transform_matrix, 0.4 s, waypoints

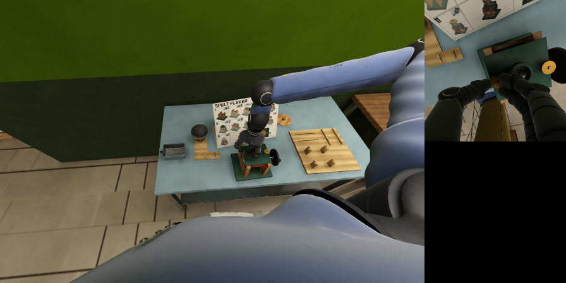R 479 -275 178, -1 0 -100, -42 -91 0, 13, tips 0 -19 176, 15 17 178, -15 17 178. Base. Camera 125 -22 896, 53 -11 -84, -20 -98 0
matrix: 0.906 -0.423 -0.010 0.479 -0.423 -0.906 0.003 -0.275 -0.010 0.001 -1.000 0.178; gripper: 0.013; thumb: 0.000 -0.019 0.176; index: 0.015 0.017 0.178; middle: -0.015 0.017 0.178
base: 0.000 0.000 0.000

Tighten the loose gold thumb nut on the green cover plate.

matrix: 0.569 -0.823 -0.006 0.480 -0.823 -0.569 0.001 -0.276 -0.004 0.004 -1.000 0.175; thumb: 0.000 -0.018 0.176; middle: -0.015 0.018 0.179
